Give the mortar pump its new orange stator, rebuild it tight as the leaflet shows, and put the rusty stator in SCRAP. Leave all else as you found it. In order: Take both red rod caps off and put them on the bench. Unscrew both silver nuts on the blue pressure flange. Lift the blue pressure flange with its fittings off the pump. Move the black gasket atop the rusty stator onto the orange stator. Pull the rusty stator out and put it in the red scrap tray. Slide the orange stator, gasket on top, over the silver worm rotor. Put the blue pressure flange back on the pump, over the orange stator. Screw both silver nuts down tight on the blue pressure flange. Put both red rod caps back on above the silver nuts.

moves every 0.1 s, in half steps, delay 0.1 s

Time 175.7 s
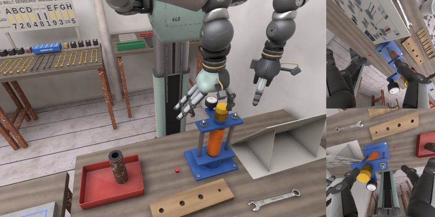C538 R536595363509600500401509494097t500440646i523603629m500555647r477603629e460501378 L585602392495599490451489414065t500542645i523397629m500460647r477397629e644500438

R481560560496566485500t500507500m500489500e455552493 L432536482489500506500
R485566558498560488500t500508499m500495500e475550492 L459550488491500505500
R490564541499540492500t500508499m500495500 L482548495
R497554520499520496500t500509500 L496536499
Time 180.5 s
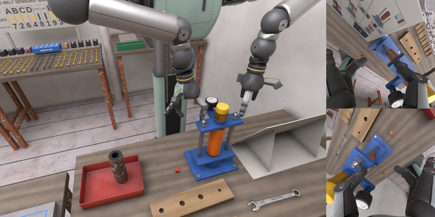C538 R527618384518598489415521548064t500458645i523601631m500540647r477603629e447519376 L578617391489598482452479415062t500539645i523397629m500460647r477397629e642509432

R487498466e490502502 L456498508
R469498475t500501499e467498507 L465496531t500502500
R456496494 L484496550
R446496520t500504499 L512496558
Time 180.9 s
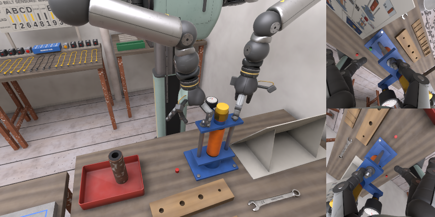C538 R527618376518598490415521548068t500454645i523603629m500540647r477603629e447518377 L570617389490598482452479415070t500547645i523397629m500460647r477397629e637510427

R465496543t500506499 L538496542t500491500
R506498557500500500500t500504500 L560498503t500490500
R539500538t500501500 L547500469t500493500e519498519
R551500499 L509502455t500498500
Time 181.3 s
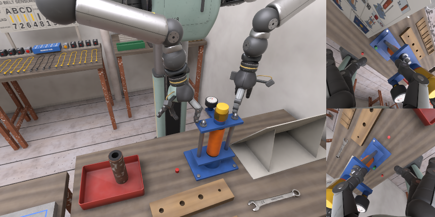C538 R521618383519598489415522548064t500458644i523603629m500540647r477603629e442518378 L575616396490598482451479415065t500543645i523397629m500460647r477397629e643510433

R537500471 L473502462t500501500
R510502461 L456500483
R487498466 L456496508
R467496475t500500501 L465496531t500501500
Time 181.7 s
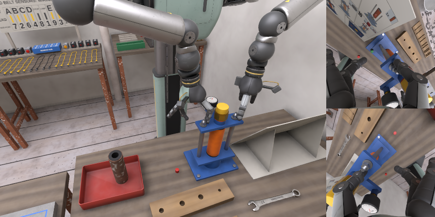C538 R530618378518598490415521548066t500457645i523603629m500540647r477603629e448518376 L573617388490598482452479415065t500542645i523397629m500460647r477397629e638510427

R454496495 L483496548
R447498518t500504500 L510496558t500494500
R467498544t500506500 L538498542t500491500
R508496556 L560498503t500490500
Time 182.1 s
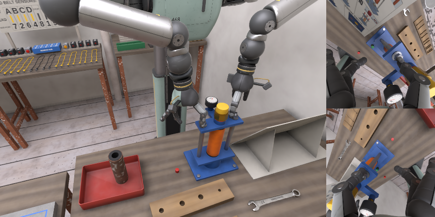C538 R521618377519598490415521548068t500455645i523603629m500540647r477603629e441518378 L569617395490598482451480415072t500549645i523397629m500460647r477397629e639510428

R539498538t500501500e544496488 L547500469t500493500e517498519
R549500499e552496488 L511502455t500499500
R535500471e531498493 L473500462t500501500
R512500461e510500498 L456498481
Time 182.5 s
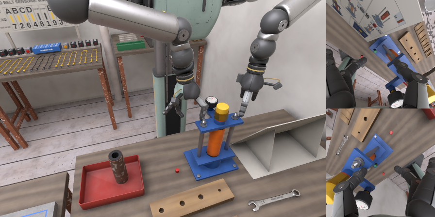C538 R527618384518598489415521548064t500458645i523603629m500540647r477603629e447518376 L578617391489598482452479415062t500540645i523397629m500460647r477397629e642509432

R487500466 L458498508t500502500
R468498473 L465496531
R456498495 L482496550t500499500
R448496521t500504500 L509496560t500495500
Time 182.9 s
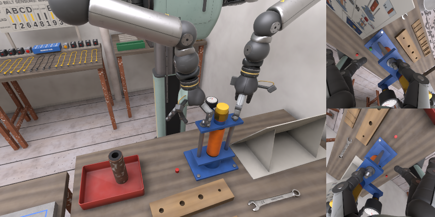C538 R526618375518598490415521548068t500454645i523603629m500540647r477603629e444518377 L570617390490598482452479415071t500548645i523397629m500460647r477397629e637509427

R465496543t500505499 L538498542t500491500
R506496557 L560498503t500490499
R527500547t500501500 L556500478t500493499
R519502521 L531502484t500498500
